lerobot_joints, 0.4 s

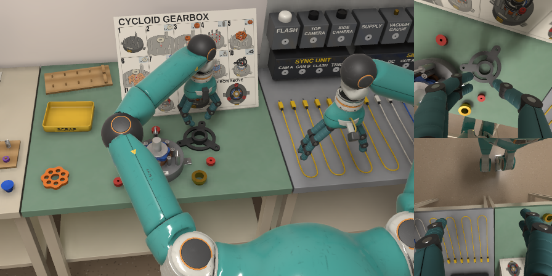R joints 139 66 -47 117 131 -115 7, 346 -136 206, 0 0 -100, 0 100 0, 126, tips 0 -75 146, 12 74 147, -12 74 147. L joints 134 57 -77 76 -76 102 -26, 601 151 94, 0 0 -100, 24 -97 0, 34, tips 0 26 145, 12 -25 147, -12 -25 146. Torso joints 281. Base. Camera -418 302 1081, 68 -12 -72, -13 -99 4
{"right_j1.pos": 138.6, "right_j2.pos": 66.4, "right_j3.pos": -47.3, "right_j4.pos": 117.1, "right_j5.pos": 130.9, "right_j6.pos": -115.1, "right_j7.pos": 6.5, "right_grip.pos": 100, "right_thumb_x.pos": 0.0, "right_thumb_y.pos": -74.9, "right_thumb_z.pos": 145.6, "right_index_x.pos": 11.5, "right_index_y.pos": 73.6, "right_index_z.pos": 146.7, "right_middle_x.pos": -11.5, "right_middle_y.pos": 73.6, "right_middle_z.pos": 146.7, "left_j1.pos": 134.4, "left_j2.pos": 57.4, "left_j3.pos": -76.7, "left_j4.pos": 75.9, "left_j5.pos": -76.2, "left_j6.pos": 101.5, "left_j7.pos": -25.9, "left_grip.pos": 27, "left_thumb_x.pos": 0.0, "left_thumb_y.pos": 25.8, "left_thumb_z.pos": 145.3, "left_index_x.pos": 11.5, "left_index_y.pos": -24.7, "left_index_z.pos": 146.5, "left_middle_x.pos": -11.5, "left_middle_y.pos": -25.2, "left_middle_z.pos": 146.3, "t1.pos": 280.8, "forward.pos": 0.0, "left.pos": 0.0, "turn_left.pos": 0.0}

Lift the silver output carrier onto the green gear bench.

{"right_j1.pos": 138.7, "right_j2.pos": 66.4, "right_j3.pos": -47.3, "right_j4.pos": 117.0, "right_j5.pos": 130.9, "right_j6.pos": -115.2, "right_j7.pos": 6.6, "right_grip.pos": 100, "right_thumb_x.pos": 0.0, "right_thumb_y.pos": -74.9, "right_thumb_z.pos": 145.6, "right_index_x.pos": 11.5, "right_index_y.pos": 73.6, "right_index_z.pos": 146.8, "right_middle_x.pos": -11.5, "right_middle_y.pos": 73.6, "right_middle_z.pos": 146.8, "left_j1.pos": 136.6, "left_j2.pos": 66.0, "left_j3.pos": -75.0, "left_j4.pos": 82.6, "left_j5.pos": -73.3, "left_j6.pos": 105.6, "left_j7.pos": -32.8, "left_grip.pos": 22, "left_thumb_x.pos": 0.0, "left_thumb_y.pos": 23.8, "left_thumb_z.pos": 145.1, "left_index_x.pos": 11.5, "left_index_y.pos": -22.5, "left_index_z.pos": 146.8, "left_middle_x.pos": -11.5, "left_middle_y.pos": -23.1, "left_middle_z.pos": 146.5, "t1.pos": 280.0, "forward.pos": 0.0, "left.pos": 0.0, "turn_left.pos": 0.0}
